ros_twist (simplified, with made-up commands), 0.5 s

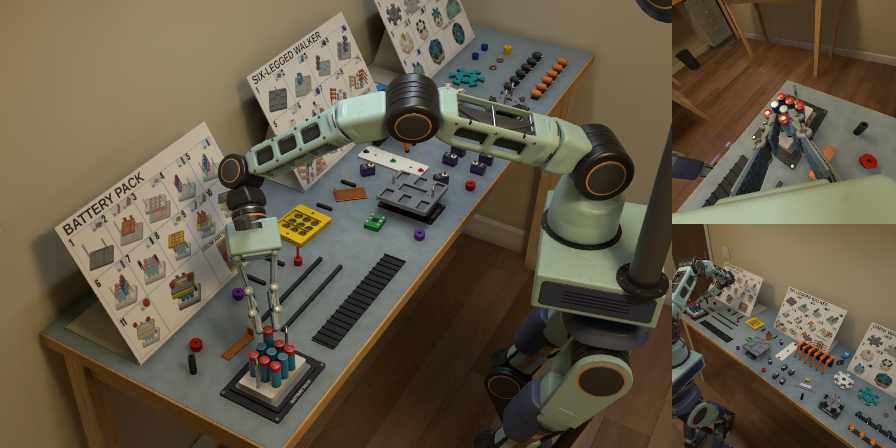R 552 334 107, -38 69 -62, 87 49 1, 17. Base. Camera 150 1352 1173, 21 -76 -61, -96 -26 1

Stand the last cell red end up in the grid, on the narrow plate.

twist: {linear: {x: 0.000, y: 0.001, z: -0.009}, angular: {x: -0.01, y: 0.02, z: 0.00}}
gripper: {position: 0.000}
cmd_vel: {linear: {x: 0.000, y: 0.000}, angular: {z: 0.000}}
